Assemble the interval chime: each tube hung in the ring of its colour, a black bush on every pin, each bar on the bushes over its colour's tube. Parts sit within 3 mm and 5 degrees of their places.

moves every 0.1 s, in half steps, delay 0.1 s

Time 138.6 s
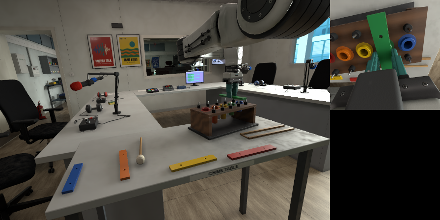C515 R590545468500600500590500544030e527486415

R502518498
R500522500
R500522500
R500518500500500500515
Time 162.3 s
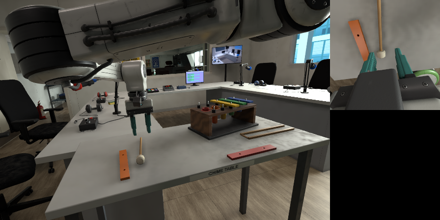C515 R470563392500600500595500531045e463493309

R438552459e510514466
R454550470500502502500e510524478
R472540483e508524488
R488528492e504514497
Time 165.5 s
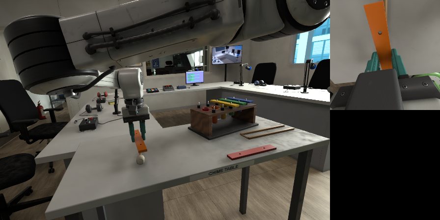C515 R474566395499600500595500532030e463495312

R581456554500496500500e493488572
R585460554e496488578
R585464556500498500500e502490587
R585464556500496500500e506490590
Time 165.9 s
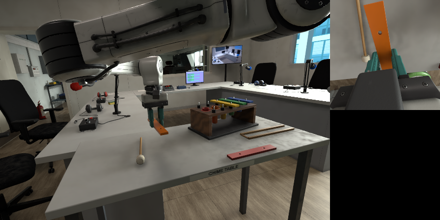C515 R491557406499600500594500534030e461492328

R585466556e511490592
R585468556500496498500e517490594
R586468557e524490597
R588468557500496500500e530490598
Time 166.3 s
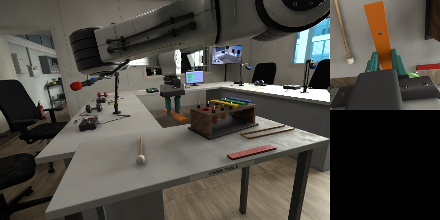C515 R512549420500600500593500537030e465489353

R587472555e536490595
R588472557502498500500e541488592
R588472557502496500500e547484591
R588474557e553486588
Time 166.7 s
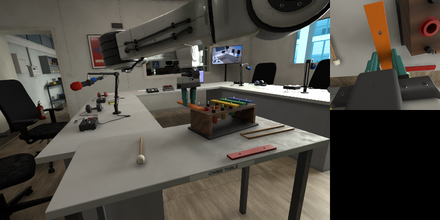C515 R531543433500600500592500540030e474486374

R588478557500498500500e561490586
R588482557500496500500e563490580
R588488557e569494575
R585494556502496500500e574496572
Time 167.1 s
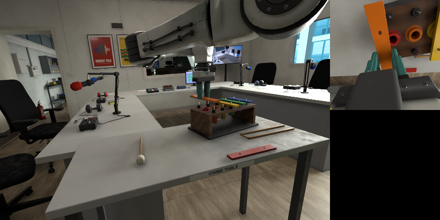C515 R550539446500600500591500542030e488484392

R574510547e565500557
R557520536
R533524522
R516524511500498500500
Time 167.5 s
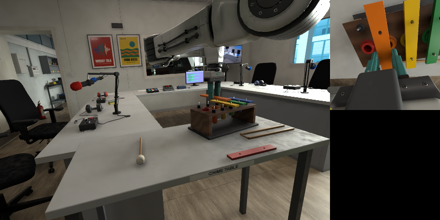C515 R563543454499600500590500543030e499486402

R505514503
hold
hold
hold
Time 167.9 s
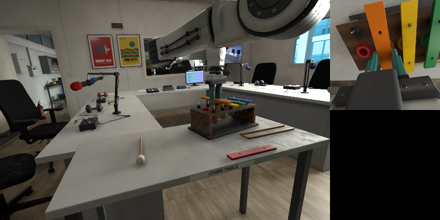C515 R564545454500600500590500544030e500487402

R500502500
R500510502
R500518502
R500522500
R500522498
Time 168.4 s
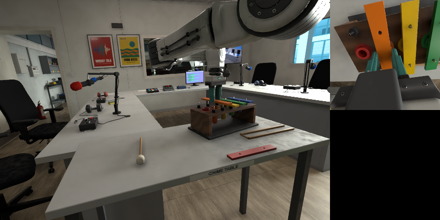C515 R564548455499600500590500544030e500489402

R500520500500500500515
R500512500
R500504500
hold
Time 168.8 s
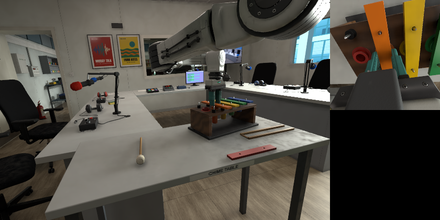C515 R564551455499600500590501544030e500491402

hold
hold
hold
hold
hold
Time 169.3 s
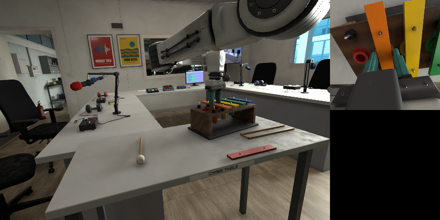C515 R564551455499600500590500544041e500491402

hold
R501480494500510500500
R503460485500520500500
R508458468500530500500e487472494
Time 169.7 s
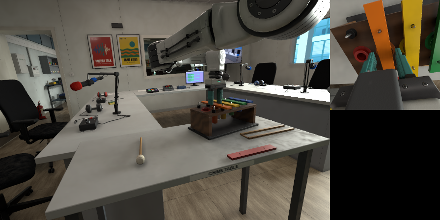C515 R564547453500600500593500538045e500489402

R514470453500536500500e486480492
R516482444500538500500e484486491
R517494440500538500500
R519502438498540500500
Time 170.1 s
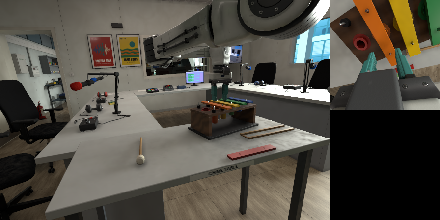C515 R567543442500600501599500511045e496486399

R517508438498540500500
R517512440500538500500
R517514440500538500500
R517518440498538500500e497506496
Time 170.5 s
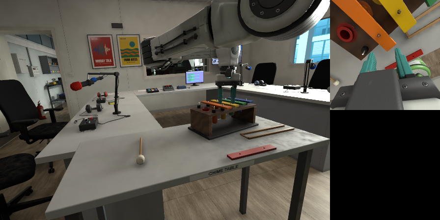C515 R571546429499600501598501481045e495488398

R515520440498538500500e497506496
R516520442500540500500e497510496
R518522442500540498500e500510498
R518524442500538498500e506510501
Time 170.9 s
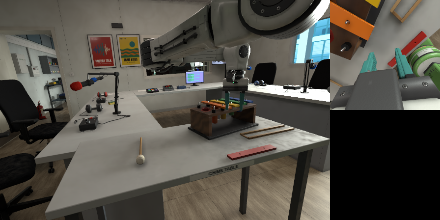C515 R575550416500600501588500453045e494490397

R516526442500538500500e509514502
R516528444498538500500
R515532446498538500500
R515536450500538500500
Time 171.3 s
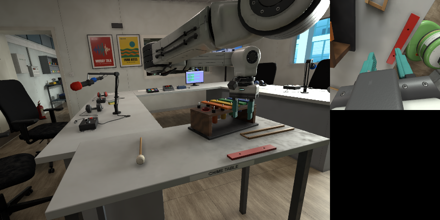C515 R578557404500600500571500430045e496493398

R514538453500540500500
R512544455500540500500
R511548459500538500500
R509554470500538500500e518516507
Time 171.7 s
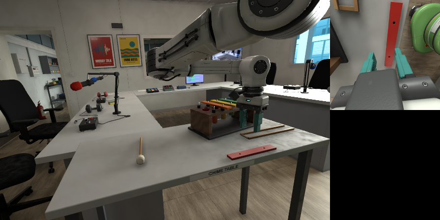C515 R581566394500600500547500412045e499498399

R506554479500536500500
R502546487500524500500
R501532494500512500500
R502516498
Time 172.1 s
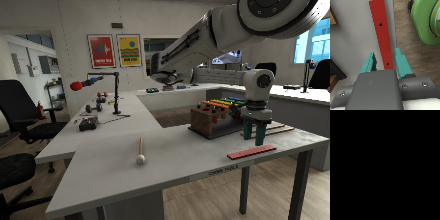C515 R582576391500600500530501405045e501502399

hold
R500500500500500500500
hold
R498502500
R498512500
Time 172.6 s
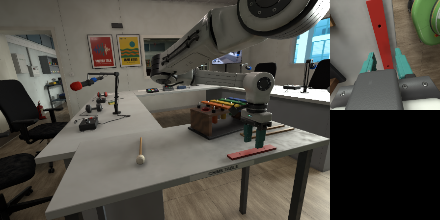C515 R582577391500600500529501404045e501502399

R498524502
R500530502
R500530500500500500460
R500524500500500500460
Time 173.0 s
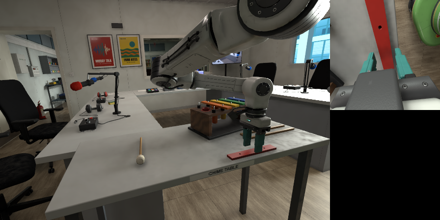C515 R581583391500600500529500404045e502505398

R500516500500500500460
R500508500500500500460
R500502500500500500466
hold
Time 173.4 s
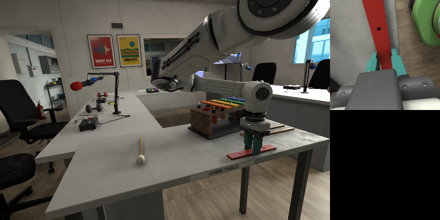C515 R581586391500600500529500404030e502507398

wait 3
R500478502500508500500
R499452504500518500500
R494430509500528500500e493438516
R491420516500536500500e488424514
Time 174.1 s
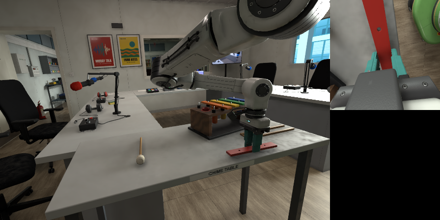C515 R581579392500600500520500402030e501499400

R487418527500538500500e485424507
R482424534500538500500e477426498
R477430543500538500500
R473436550500540500500
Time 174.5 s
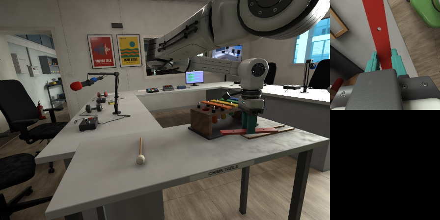C515 R578562398500600500492500400030e496483400

R470442556500540500500
R466446559500538500500
R465452563500538500500
R463458566500540500500e478468480
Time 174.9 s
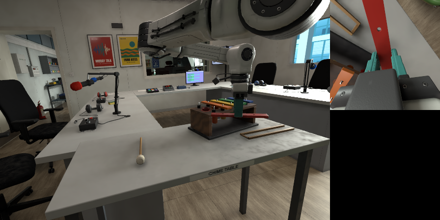C515 R571550411500600500463500407030e491474395

R464464568502540500500e483472483
R464466570502538500500e490478488
R460468572500538502500
R460472570500540502500
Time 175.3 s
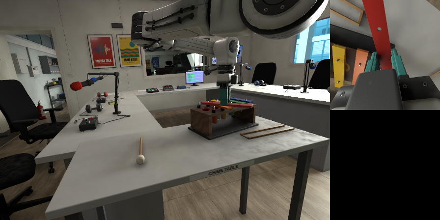C515 R563542426500600500438500422030e488469392

R460478572502540500500
R460488572502538500500e500498500
R463506566500538500500
R470522556500534500500
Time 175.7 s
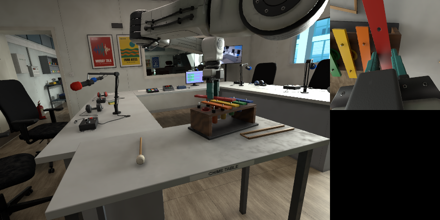C515 R555538439500600500420500440030e488469392

R482530536502522500500
R493528516502512502500
R498516502
R500504500
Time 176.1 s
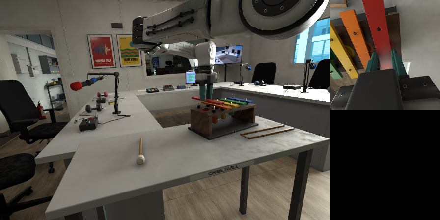C515 R550544448500600500410500456030e489474394

hold
hold
R498504500
R498510502500498500500
R498518502
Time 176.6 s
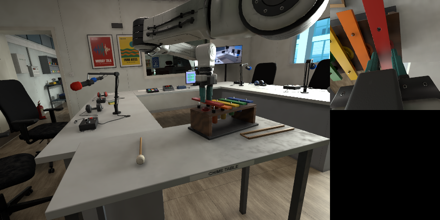C515 R550545448500600500410500456030e489474394

R500522500
R500522500e500508500
R500518500500500500515e503504504
R500510500
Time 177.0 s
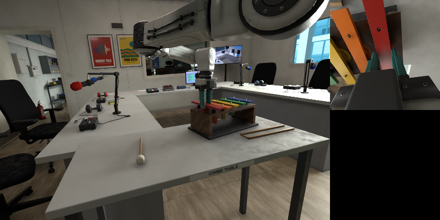C515 R550550448500600500411500455030e489477394

R502504500
hold
R500500500
hold
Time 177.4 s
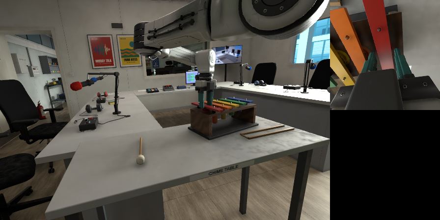C515 R550551448500600500411500455045e489477394

hold
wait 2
R502484498
R502464498
R500440500
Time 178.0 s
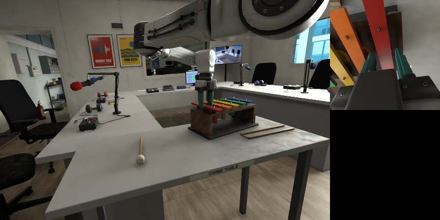C515 R550549448500600500411500455045e489476394

R498422502500500500540e497454494
R493410516500500500540e501446496
R485408529500500500540e506452499
R481422540498500500540e511464504
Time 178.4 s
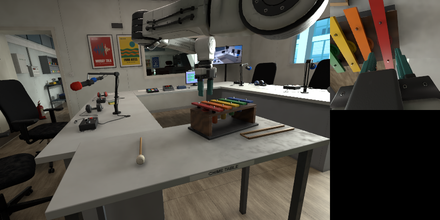C515 R549532450500600501411500455045e489466393

R481440540498500500540e514474508
R489468526500500500540e512486508
R496488509500500500534
hold
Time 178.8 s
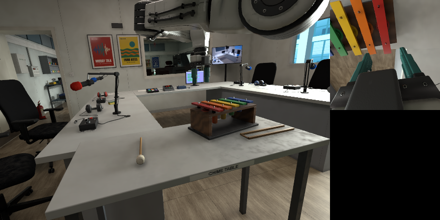C515 R546521457500600500411500455070e491462394

R500500500
hold
hold
hold
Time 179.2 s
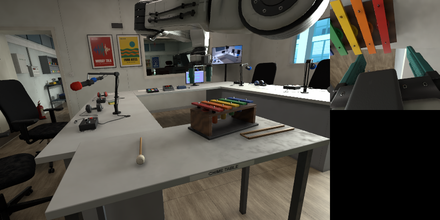C515 R546521457500600500411500455094e492462395

hold
hold
hold
hold
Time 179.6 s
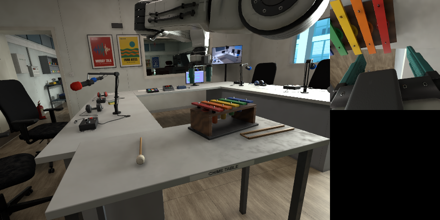C515 R546521457500600500411500455094e492462395

hold
hold
hold
hold
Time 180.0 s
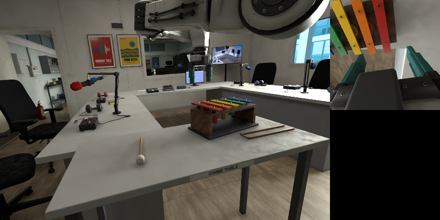C515 R546521457500600500411500455094e492462395

done
